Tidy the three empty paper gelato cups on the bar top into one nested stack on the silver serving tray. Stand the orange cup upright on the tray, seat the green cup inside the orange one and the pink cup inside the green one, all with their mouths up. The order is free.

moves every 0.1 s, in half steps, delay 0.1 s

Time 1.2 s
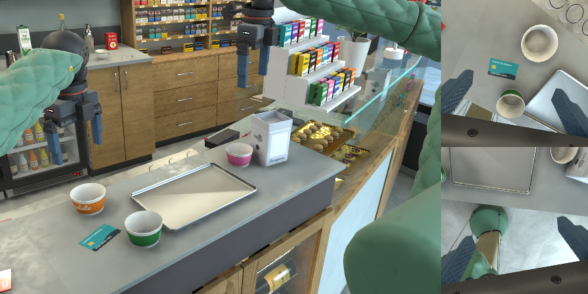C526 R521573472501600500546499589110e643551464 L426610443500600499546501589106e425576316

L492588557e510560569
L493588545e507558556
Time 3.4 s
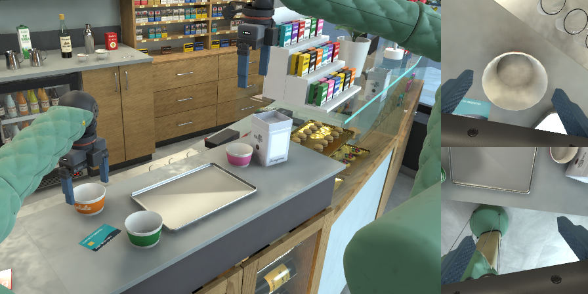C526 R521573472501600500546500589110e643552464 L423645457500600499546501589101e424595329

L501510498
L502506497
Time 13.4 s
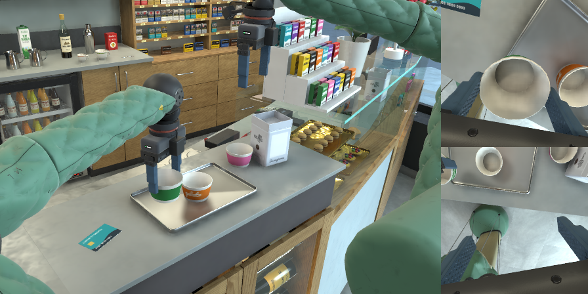C526 R522573473501600500546500589110e643552464 L475629449500600499546501589081e429580326

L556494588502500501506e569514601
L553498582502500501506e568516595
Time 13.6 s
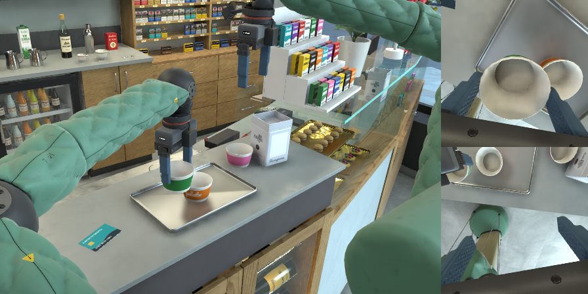C526 R522573472501600500546500589110e643551464 L480628459500600499546501589083e435579336

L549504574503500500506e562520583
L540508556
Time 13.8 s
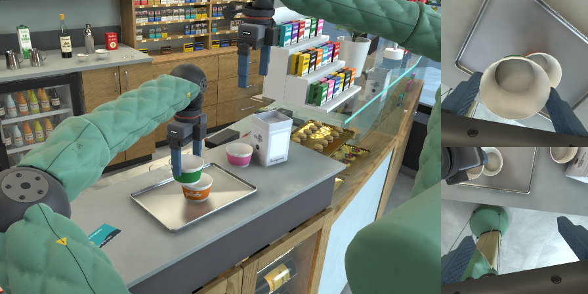C526 R522573472501600500546500589110e643551464 L485628465500600499546501589083e442580345

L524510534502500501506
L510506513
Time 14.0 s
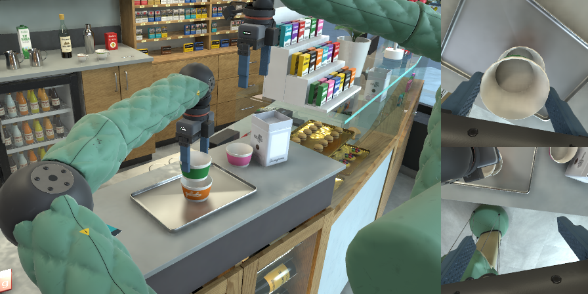C526 R522573472501600500546500589110e643551464 L489629472500600499546501589081e447581351

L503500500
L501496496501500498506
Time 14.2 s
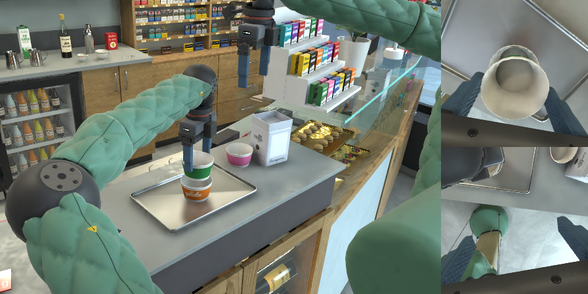C526 R522573472501600500546500589110e643551464 L491631475499600499546501589080e449582353

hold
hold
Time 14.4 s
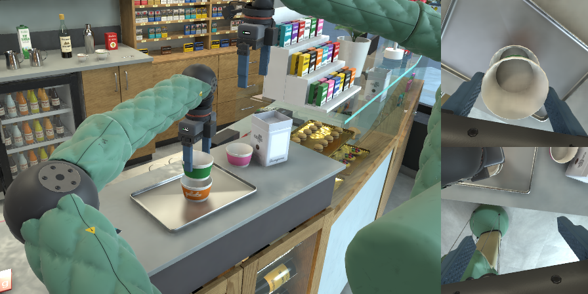C526 R521573472501600500546499589110e643551463 L490630475500600500546500589078e449582353

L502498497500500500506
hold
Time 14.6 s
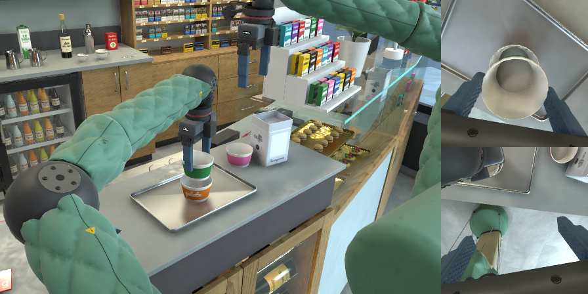C526 R522573472501600500546500589110e643551464 L491630475500600500547500589078e449582353

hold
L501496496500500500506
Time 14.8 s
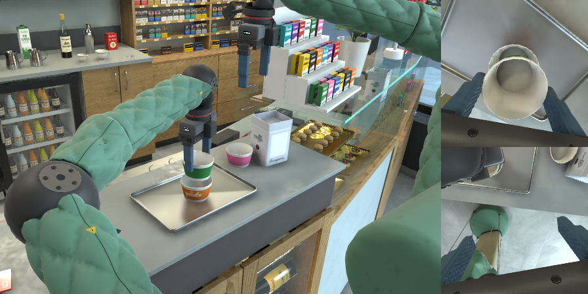C526 R522573472501600500546500589110e643551464 L491631475500600499547500589076e449582353

L501496496
hold
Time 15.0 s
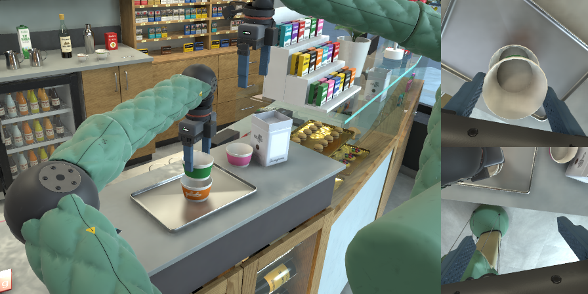C526 R522573472501600500546500589110e643551464 L491630475500600499546501589075e449582353

L500506497500500500506
L498520496
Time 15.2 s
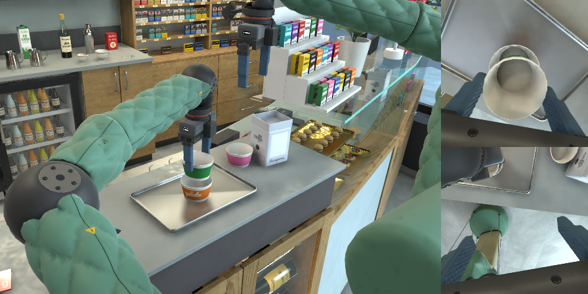C526 R521573472501600500546500589110e643551464 L491630475500600499546501589075e449582353

L498534496
L498538496502500501506
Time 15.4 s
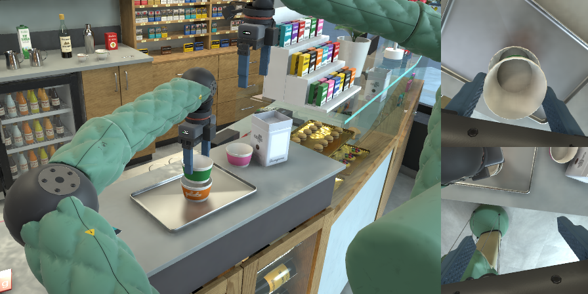C526 R522573472501600500546500589110e643551464 L490634475500600499547501589073e448583353

L500534497
L502524497500500500500
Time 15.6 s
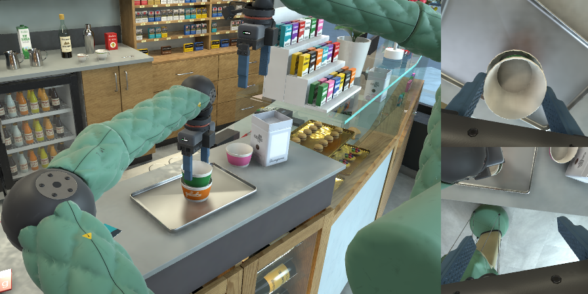C526 R522573472501600500546500589110e643551464 L490638475500600500546500589073e447585353

L504514495
L504504495500500500506
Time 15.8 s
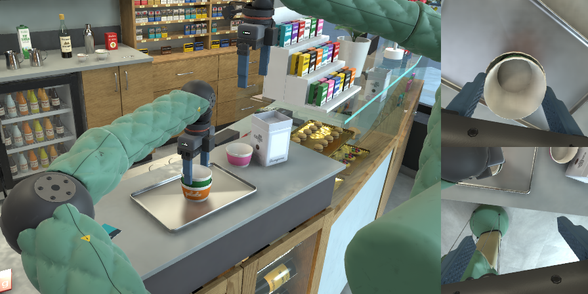C526 R521573472501600500546500589110e643551464 L490640475500600499546501589072e446587354

hold
hold
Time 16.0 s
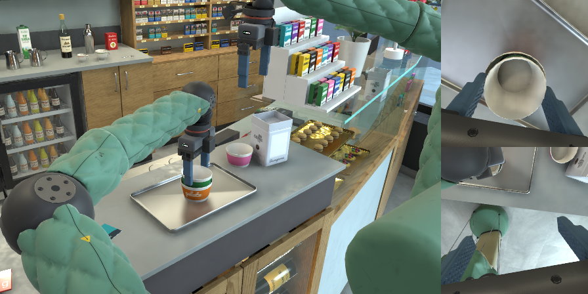C526 R522573472501600500546500589110e643551464 L490641475500600499546501589071e446587354

L502500497500500500535
hold
hold
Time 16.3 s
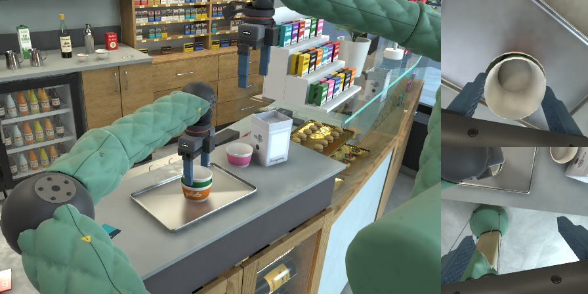C526 R522573472501600500546500589110e643551464 L490641475500600499546501589071e446587354

hold
hold
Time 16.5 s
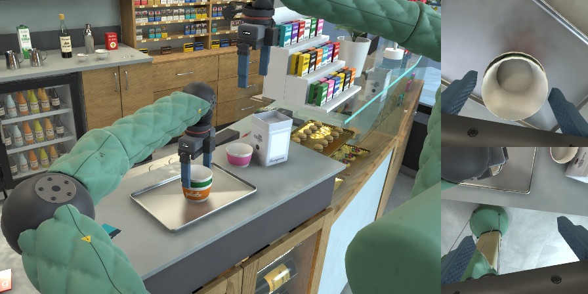C526 R522573472501600500546500589110e643551464 L490641475500600499546501589096e446587354

hold
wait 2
R507500518501494498496 L500476497
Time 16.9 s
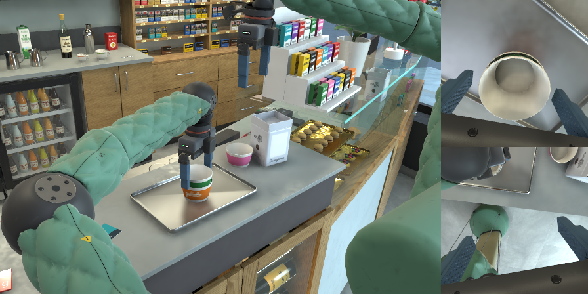C526 R522573472501600500546500589110e643551464 L490641475500600499546501589106e446587354

R514506544500490497500 L498452496
R519516573498486496500 L493426490
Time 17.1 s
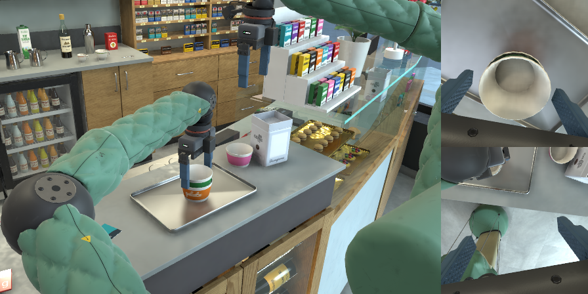C526 R522573472501600500546499589110e643552464 L490641475500600499546501589106e447587354

R522526590499484494500e492514517 L487410480e512466491
R519536600501482493500e488490499 L471406462e498462476
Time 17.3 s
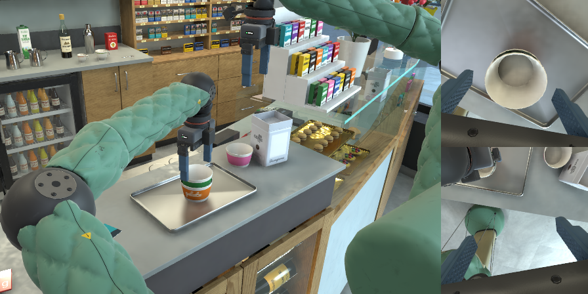C526 R524575481503600499541499591106e643556467 L490633474500600499546501589106e447584353

R515538592501482493500e483488499 L460416444e483470464
R501546584501480493500e470508522 L447432428e469480451
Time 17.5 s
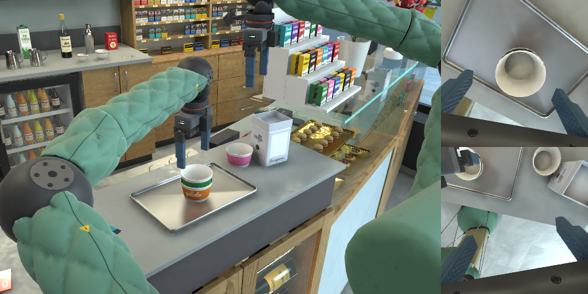C526 R526580493505600499534499594106e643555467 L487623471500600499546501589106e447578349

R490558578500480493500e461524538 L441450422e463488446
R479574573501480493500 L439468422e458496443
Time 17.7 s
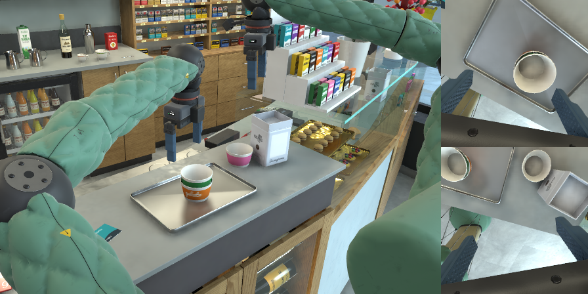C526 R527583500507600499530499596106e641555468 L483617466500600500546500589106e442575342

R475582564499480494500 L439478422e457502441
R477588553499480494500 L438484420e455506437
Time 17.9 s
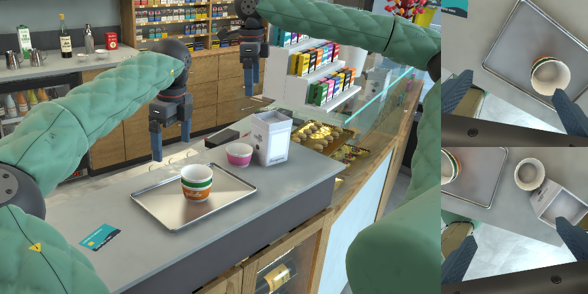C526 R524592510511599499520499598106e638558472 L475612456500600500546500589106e437573334

R481596544501480493500 L436488415e456508433
R485596529502482494500 L438490414e459510435
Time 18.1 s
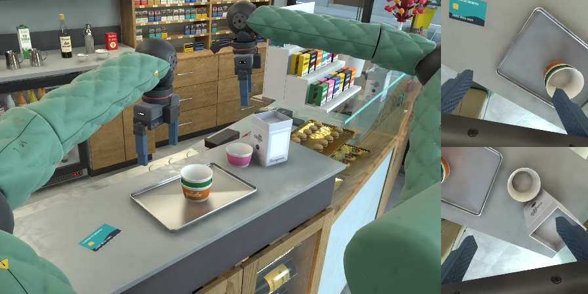C526 R522600515512599499515499599106e634561476 L470611450500600500546500589106e432573325

R488602521501482496500 L436488413e460512434
R492596514500484497500 L441490419e465514438
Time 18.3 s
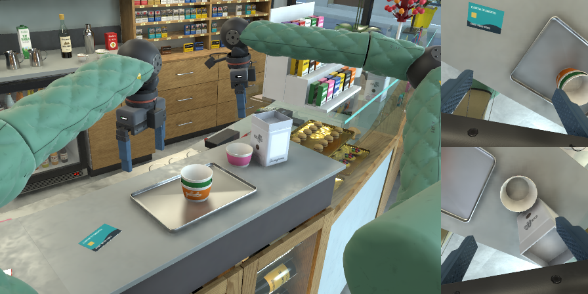C526 R520610520515599500507499600106e632565479 L463610441500600500546501589106e427573316

R497592510498488496500 L449492425e470514444
R499572504500492497500 L461494442e479512461
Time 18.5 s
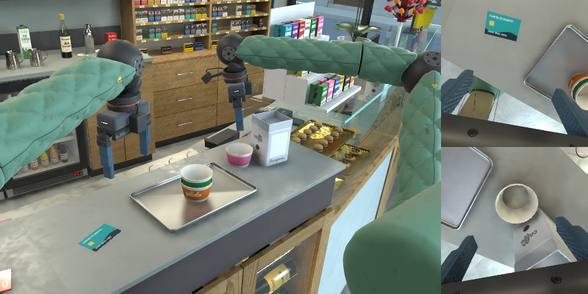C526 R519624523517599501500499600106e631568482 L454609430500600500546500589106e423573307

R500544503 L475492463
R501520498 L489494481
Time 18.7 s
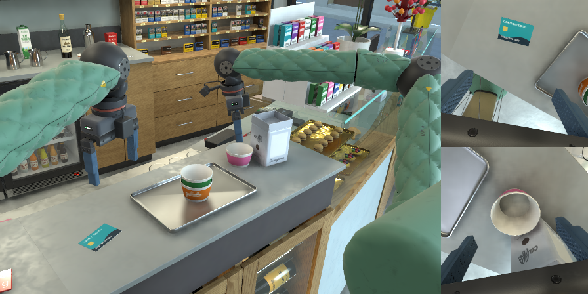C526 R518633524519598501496500600106e630571484 L449609424500600500546500589106e420574301

L499494492
L501496496
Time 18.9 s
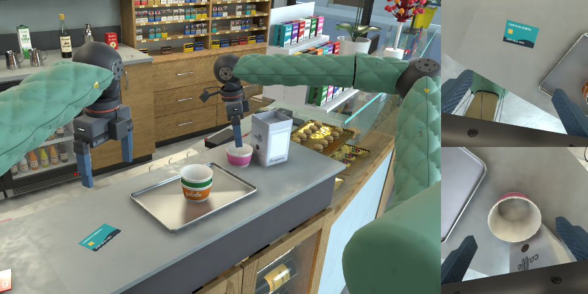C526 R518636524518598501496500600106e630573485 L448609422500600500546501589106e419574299

hold
hold
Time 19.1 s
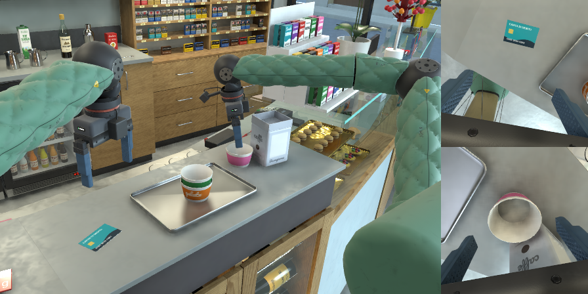C526 R518636524518598501496499600106e630573485 L448608422500600499546501589106e419574299

hold
R501494496
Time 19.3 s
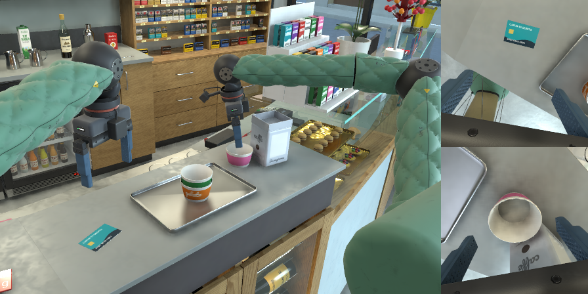C526 R518636524518598501496499600106e630573485 L448608422500600499546501589106e419574299

R505492494
R505492494
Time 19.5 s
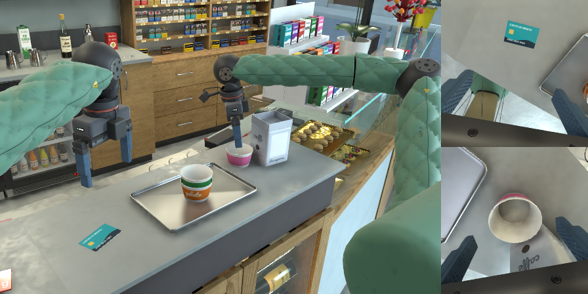C526 R518636524518598501496499600106e630573485 L448608422500600499546501589106e419574299

hold
hold
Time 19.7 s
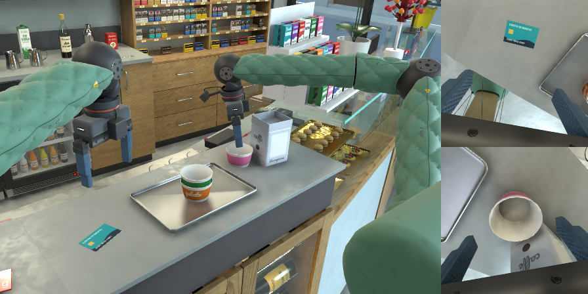C526 R518635523518598501496499600106e630573485 L448609422500600499546501589106e419574299

hold
R504512498
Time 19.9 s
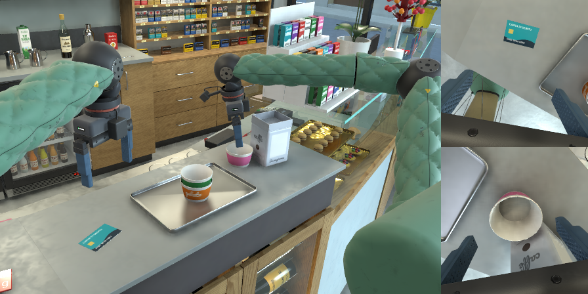C526 R518635523518598501496499600106e630573485 L448608422500600499546501589106e419574299

R507530501
R513546503
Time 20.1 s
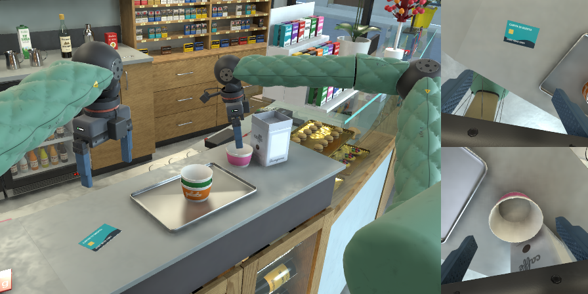C526 R519637524518598501496499600106e630573485 L448608422500600499546501589106e419574299

R513548503500500500476
R510540500
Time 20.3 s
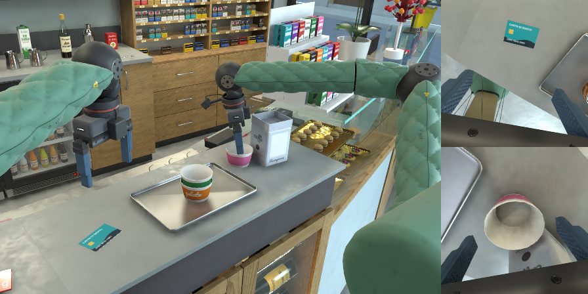C526 R520643524518598501496500600106e631576486 L448608422500600499546501589106e420574299

R508528496
R504514495
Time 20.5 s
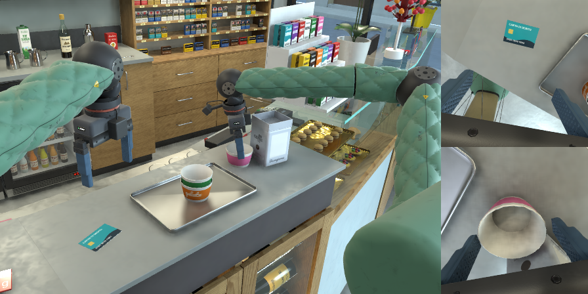C526 R521647525518598501496499600086e632578487 L448608422500600499546501589106e420574299

hold
R502496497
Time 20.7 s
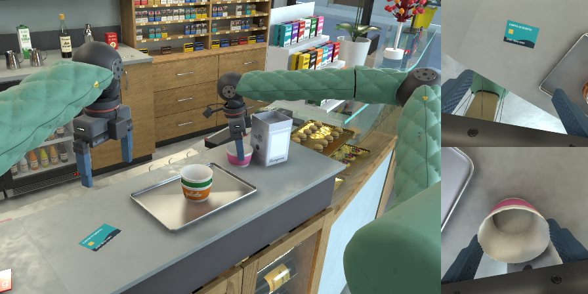C526 R521648525518598501496499600082e632579487 L448608422500600499546501589106e419574299

hold
hold
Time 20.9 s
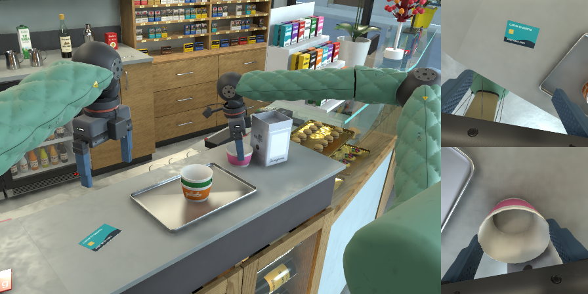C526 R521648524518598501496499600082e632579487 L448608422500600499546501589106e419574299

hold
R502494497500500500497
R501494496
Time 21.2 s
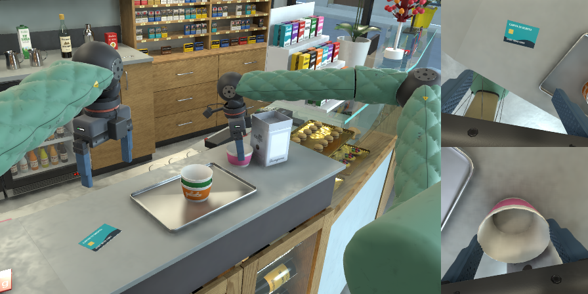C526 R521648525518598501496499600082e633580487 L448608422500600499546501589106e419574299

hold
R501496496500500500497
